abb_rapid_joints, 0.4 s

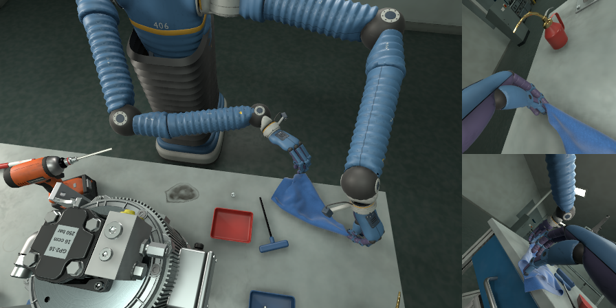R joints 72 -17 -92 87 -17 -59 81, 550 583 36, 51 51 -69, 49 49 72, 32, tips 15 18 145, 23 65 142, 6 65 142, -11 66 137. L joints 119 74 -120 89 59 -60 71, 768 738 43, 0 0 -100, -71 -71 0, 0, tips 6 -38 142, 18 -45 143, 7 -50 147, -10 -42 138. Torso joints 203. Camera 955 380 837, -46 -5 -88, -13 99 1
T_ROB_R: MoveAbsJ [72.5,-16.7,-92.4,86.9,-17.2,-59.1,81.1], vmax, fine, tool0;
T_ROB_R: g_MoveTo 32.1;
T_ROB_R: Set_thumb [15.1,17.6,144.6];
T_ROB_R: Set_index [23.0,64.7,142.0];
T_ROB_R: Set_middle [5.8,64.7,142.1];
T_ROB_R: Set_ring [-10.5,65.7,137.2];
T_ROB_L: MoveAbsJ [118.6,74.4,-120.0,89.0,58.8,-60.4,71.2], vmax, fine, tool0;
T_ROB_L: g_MoveTo 0.0;
T_ROB_L: Set_thumb [6.4,-38.0,142.2];
T_ROB_L: Set_index [18.3,-45.3,142.8];
T_ROB_L: Set_middle [6.6,-50.3,147.1];
T_ROB_L: Set_ring [-10.4,-42.1,137.6];
Set_torso [202.8];

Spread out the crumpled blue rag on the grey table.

T_ROB_R: MoveAbsJ [68.9,-16.1,-91.8,86.3,-26.1,-56.9,83.3], vmax, fine, tool0;
T_ROB_R: g_MoveTo 32.3;
T_ROB_R: Set_thumb [15.2,17.5,144.6];
T_ROB_R: Set_index [23.1,65.3,142.0];
T_ROB_L: MoveAbsJ [118.5,74.4,-120.1,88.9,58.8,-60.3,71.2], vmax, fine, tool0;
T_ROB_L: Set_thumb [17.7,-69.0,136.3];
T_ROB_L: Set_index [18.1,-28.0,134.0];
T_ROB_L: Set_middle [5.2,-32.5,136.6];
T_ROB_L: Set_ring [-10.4,-42.8,137.6];
